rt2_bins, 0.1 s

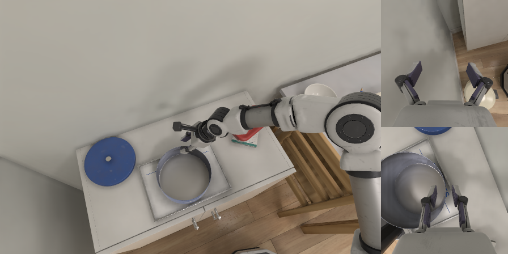R 630 -436 113, 46 17 -87, 37 -93 2, 35. L 601 298 105, 62 -40 -67, -76 -53 -39, 96. Camera 502 -170 865, 17 -41 -90, -92 -39 1

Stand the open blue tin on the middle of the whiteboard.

0 125 127 143 128 128 128 162 128 128 128 128 128 128 0
